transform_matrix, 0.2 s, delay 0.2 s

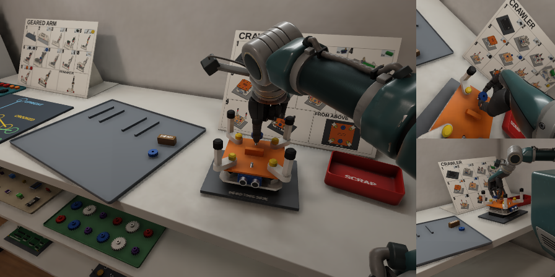R 593 18 97, 0 1 -100, 89 46 1, 11, tips 15 29 124, 16 65 125, 6 45 63, -10 43 56, -22 42 51. Camera 171 -230 377, 62 59 -53, 68 -73 -1
matrix: -0.461 0.887 0.004 0.593 0.887 0.461 0.006 0.018 0.003 0.006 -1.000 0.097; gripper: 0.011; thumb: 0.015 0.029 0.124; index: 0.016 0.065 0.125; middle: 0.006 0.045 0.063; ring: -0.010 0.043 0.056; little: -0.022 0.042 0.051

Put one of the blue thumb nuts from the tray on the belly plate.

matrix: -0.465 0.885 0.003 0.594 0.885 0.465 0.007 0.017 0.005 0.006 -1.000 0.090; gripper: 0.000; thumb: 0.016 0.041 0.121; index: 0.017 0.053 0.122; ring: -0.010 0.043 0.055; little: -0.021 0.042 0.051
